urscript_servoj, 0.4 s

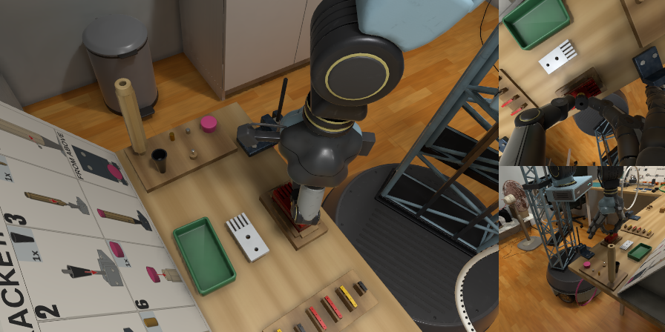R joints 20 29 -20 131 24 23 89, 441 -288 72, 0 -1 -100, -85 -53 0, 20, tips 0 -23 175, 30 113 166, 0 20 177, -30 109 170. Torso joints 480. Camera 744 -207 578, -49 -28 -83, -58 81 7
servoj([0.3439, 0.5056, -0.3428, 2.2896, 0.4172, 0.4002, 1.5494])
rq_move(222)
set_thumb([0.000, -0.023, 0.175])
set_index([0.030, 0.113, 0.166])
set_middle([0.000, 0.020, 0.177])
set_ring([-0.030, 0.109, 0.170])
set_torso([0.480])

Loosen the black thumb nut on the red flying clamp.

servoj([0.5190, 0.4850, -0.1406, 2.2861, 0.1581, 0.3779, 0.9214])
rq_move(246)
set_thumb([0.000, -0.015, 0.172])
set_index([0.030, 0.100, 0.174])
set_middle([0.000, 0.006, 0.173])
set_ring([-0.030, 0.101, 0.174])
